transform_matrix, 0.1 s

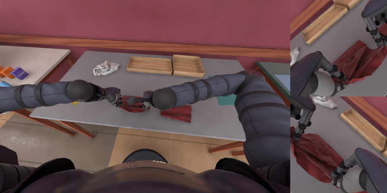R 380 -4 133, -8 13 -99, 99 15 -6, 0, tips 14 38 125, 24 48 125, 7 51 126, -10 42 60, -22 41 54. L 395 142 138, -11 -11 -99, -93 36 7, 0, tips 14 -37 125, 24 -47 125, 6 -52 125, -10 -43 56, -22 -42 51. Base. Head 0 54. Camera 123 0 585, 58 0 -81, 0 -100 0
right matrix: -0.139 0.987 -0.085 0.380 0.980 0.150 0.132 -0.004 0.143 -0.065 -0.988 0.133; gripper: 0.000; thumb: 0.014 0.038 0.125; index: 0.024 0.048 0.125; middle: 0.007 0.051 0.126; ring: -0.010 0.042 0.060; little: -0.022 0.041 0.054
left matrix: -0.352 -0.929 -0.115 0.395 -0.925 0.364 -0.109 0.142 0.143 0.068 -0.987 0.138; gripper: 0.000; thumb: 0.014 -0.037 0.125; index: 0.024 -0.047 0.125; middle: 0.006 -0.052 0.125; ring: -0.010 -0.043 0.056; little: -0.022 -0.042 0.051
base: 0.000 0.000 0.000
head: -0.001 0.950

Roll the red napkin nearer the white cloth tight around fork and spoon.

right matrix: -0.139 0.987 -0.086 0.368 0.980 0.150 0.131 -0.003 0.142 -0.066 -0.988 0.110; thumb: 0.016 0.047 0.122; index: 0.022 0.045 0.123; middle: 0.006 0.047 0.124; ring: -0.010 0.041 0.060; little: -0.021 0.041 0.053
left matrix: -0.353 -0.928 -0.116 0.382 -0.925 0.365 -0.109 0.143 0.143 0.069 -0.987 0.114; thumb: 0.016 -0.052 0.121; index: 0.022 -0.043 0.123; middle: 0.006 -0.047 0.123; little: -0.021 -0.042 0.051
